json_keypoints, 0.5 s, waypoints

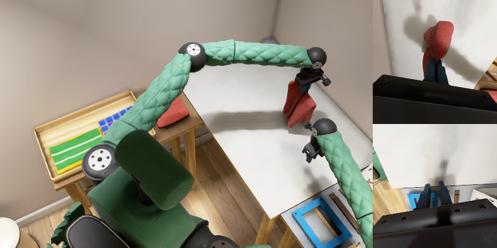R 743 -221 177, -1 1 -100, 98 -19 -1, 20. L 977 -25 244, 0 0 -100, -92 38 0, 4. Base. Camera -186 -424 1620, 41 41 -82, 67 -74 -4
{"right": {"points": [743.9, -221.9, 296.9, 723.3, -217.5, 177.1, 762.8, -225.0, 176.8]}, "left": {"points": [976.8, -25.0, 363.7, 965.9, -20.5, 243.7, 988.1, -29.8, 243.8]}, "base": [0.0, 0.0, 0.000]}

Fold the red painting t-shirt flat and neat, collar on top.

{"right": {"points": [743.0, -221.5, 297.2, 723.1, -216.9, 177.3, 762.7, -224.5, 177.2]}, "left": {"points": [947.5, -12.8, 345.0, 947.6, -11.7, 224.5, 968.5, -20.4, 226.6]}, "base": [0.0, 0.0, -0.001]}
